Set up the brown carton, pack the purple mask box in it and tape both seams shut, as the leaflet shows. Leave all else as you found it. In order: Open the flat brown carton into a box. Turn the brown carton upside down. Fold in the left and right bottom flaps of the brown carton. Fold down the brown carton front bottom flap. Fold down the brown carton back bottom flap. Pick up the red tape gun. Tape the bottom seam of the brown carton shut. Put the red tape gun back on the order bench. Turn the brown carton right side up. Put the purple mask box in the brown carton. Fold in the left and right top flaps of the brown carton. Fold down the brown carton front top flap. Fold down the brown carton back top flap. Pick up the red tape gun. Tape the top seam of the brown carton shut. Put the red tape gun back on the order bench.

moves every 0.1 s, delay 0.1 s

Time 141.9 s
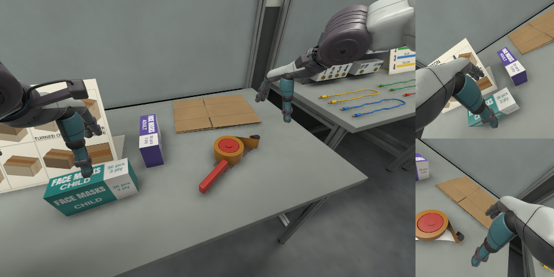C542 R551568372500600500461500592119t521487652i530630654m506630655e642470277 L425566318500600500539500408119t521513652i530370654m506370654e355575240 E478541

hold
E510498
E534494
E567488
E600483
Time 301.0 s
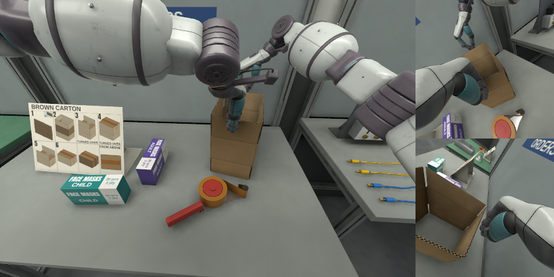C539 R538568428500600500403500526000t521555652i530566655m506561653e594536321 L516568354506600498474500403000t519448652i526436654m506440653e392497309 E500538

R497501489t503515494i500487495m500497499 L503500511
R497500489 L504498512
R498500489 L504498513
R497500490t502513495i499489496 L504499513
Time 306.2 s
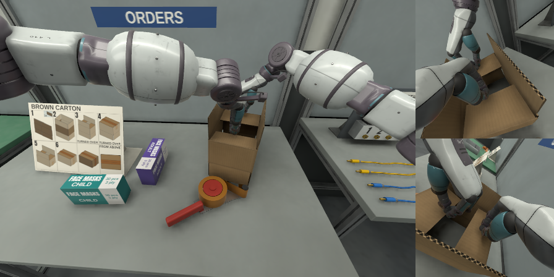C539 R532584406499600500404499526000t520557651i531565655m506561653e616548309 L523587378506600498474500403000t519448652i526436654m506440652e404510318 E500538

Rt504520491
Rt504519492i498485493m500496498
R501506500t503517493i498486494m500496499
Rt503518492
hold
Rt503516493i498486494
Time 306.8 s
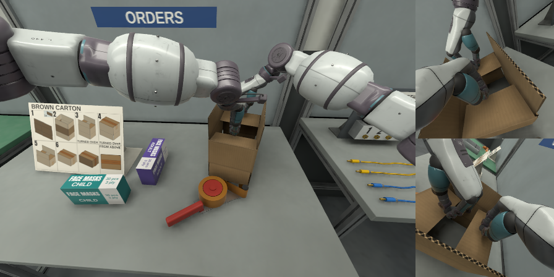C539 R532584405500600501403500526000t520557651i531566654m506561652e617549309 L523588378506600498474500403000t519448652i526436654m506440652e404511318 E500538

hold
Rt504517493
Rt504518492i498485493m501496498
hold
Rt504519491
Rt504523490i498482492m500494498
L500502500
Rt504523490i497482492 L499501498
Rt503517492i496486494m501496498 L498500495
Rt503513494i496489495m501498499 L498500494
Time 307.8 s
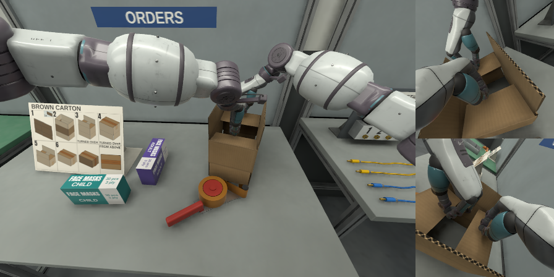C539 R532584405500600500403500526000t521558651i534565654m505560652e617549309 L523588377506600498474500403000t519448652i526436654m506440652e403511318 E500538

Rt503514494i497487495m501497499 L498500494
Rt504522490i497482492m501495498 L498500494
Rm501494498 L498500494
L498500495e497496498
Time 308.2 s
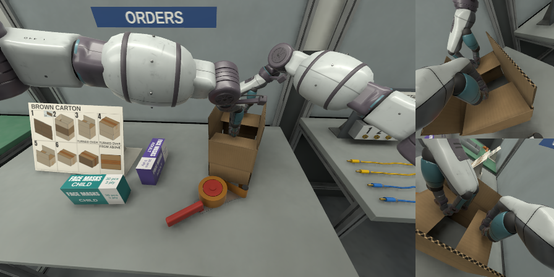C539 R532584405500600500403500526000t520557651i530566655m506561652e617549309 L522587374506600498474500403000t519448652i526436654m506440653e402510318 E500538

R500505500 L498501495
R499505497m500495498
R498504494t505521490
R498503493i500482492
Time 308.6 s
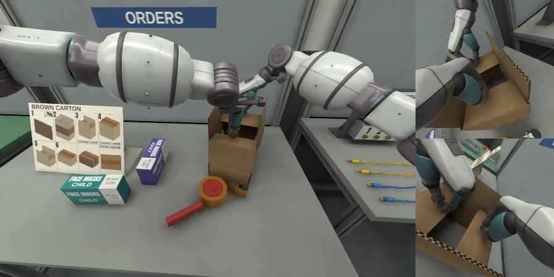C539 R532584405500600500403500526000t520557651i529566655m506560652e617549309 L521587372506600499474500403000t519448652i526436654m506440653e401510317 E500538

R498502493t505520491i500483492
R498501493t505521491i499483492
R497501493t504521490i497483492
R497500493t504522490i497482492
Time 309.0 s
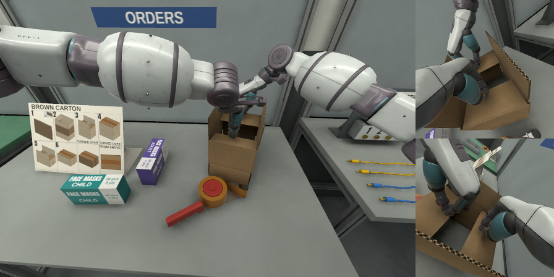C539 R531584402500600500404500526000t520557651i532565654m505560653e619549307 L521587372506600498474500403000t519448652i526436654m506440653e401510317 E500538

R498500494t504521490i498483492
hold
R500501499t505520491
Rt505522490i497482492m501494497
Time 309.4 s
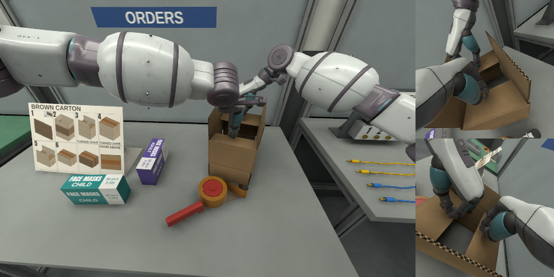C539 R530584399500600500403500526000t520558651i531565654m505561653e620549306 L521588372506600498474500403000t519448652i526436654m506440653e401510317 E500538

Ri497482492
R500502500
R500504500t505520491i500482492m501495497 L500503500
R500505499e502499499 L500505500
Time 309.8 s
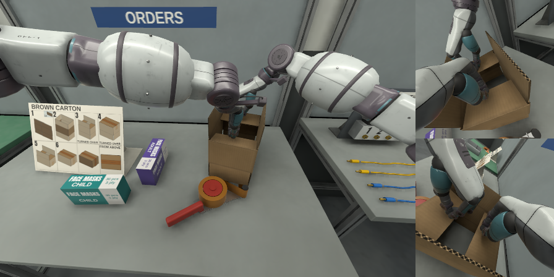C539 R530584399500600500403500526000t519558651i529566655m505561653e620549306 L521588372506600498474500403000t519448652i526436654m506440653e401510317 E500538

R500506499 L500506501
R499507499t505522490i500481492m501494497 L500506501
R499508499 L500506501
R499509499 L500507500
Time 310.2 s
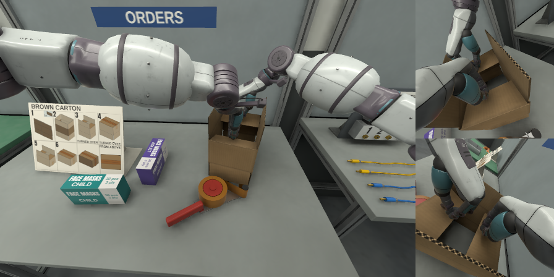C539 R530585398500600500403500526000t519558651i529567655m505561652e621549306 L521589372506600498474500403000t519448652i526436654m506440653e401510317 E500538

R500509499t505521491 L500507500
R500508499t505520491i499482492 L500506500
R500508500 L499506500
R500509500t504518492i498484493m501495498 L499506499
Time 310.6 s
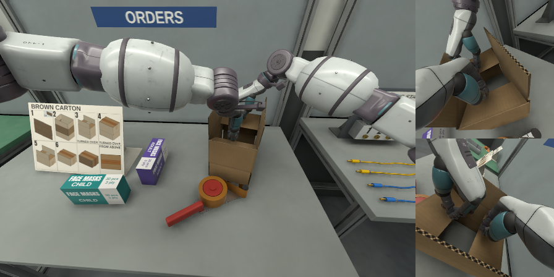C539 R530588398500600500404500526000t520558651i530566655m506561652e621550305 L521591372506600498474500403000t519448652i526436654m506440653e401512317 E500538

R500510500i497484493 L499506499
R500509501 L500506499e500500500
R500508501 L500506499
R500508501 L500506499
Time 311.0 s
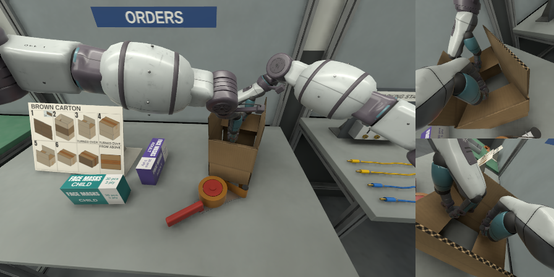C539 R530590398500600500403500526000t520558651i531566655m506561653e621552305 L521592371506600498474500403000t519448652i526436654m506440653e401512317 E500538

R500507502 L499505499
R500507502 L499505499
R500506501 L500504499
Re500498499
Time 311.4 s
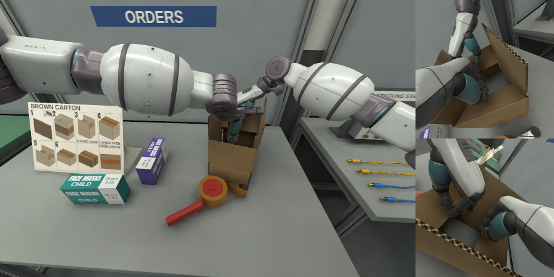C539 R530592398500600500403500526000t520558651i531566655m506561653e621553305 L520594371506600498474500403000t519448652i526436654m506440653e400512318 E500538

hold
R500501501
hold
hold
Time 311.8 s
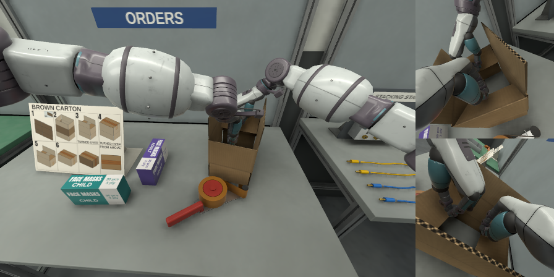C539 R530594398500600500403500526000t520558651i531566655m506561653e621553305 L521595371506600498474500403000t519448652i526436654m506440653e401513318 E500538

hold
Ri498484493
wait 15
R500495500 L500495502
R500490500 L501489503
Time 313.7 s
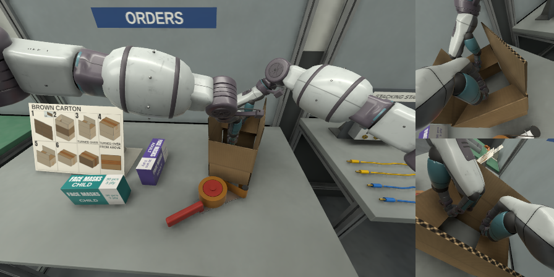C539 R530594398500600500403500526000t520558651i531566655m506561653e621553305 L521595371506600498474500403000t519448652i526436654m506440653e401513318 E500538

R500486499t504517492 L501485503
R500486499 L501485501
R500486500t504518492 L500486501
R500488501t504521491i498482492m501494497 L499487500
